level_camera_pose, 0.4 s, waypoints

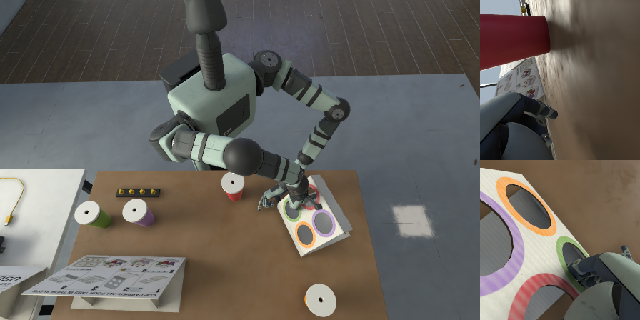R 210 952 338, 70 67 24, -63 74 -24, 81, tips 13 -10 103, 17 91 103, 3 90 105, -10 90 102. L 75 1092 356, -6 69 -72, 99 12 3, 60, tips 9 10 103, 12 -89 104, 6 -36 62, -8 -34 56. Base. Camera 1106, -4 87 48, 100 5 0
R553738334570567524437574476081t500500500i500500500m500500500r500500500 L519773339494569428599512503060t500500500i500500500m500500500r500500500 B500500500

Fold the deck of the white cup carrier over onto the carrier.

R529730325570567524437574476081i500498501 L519775340492570429599515504045t523493501
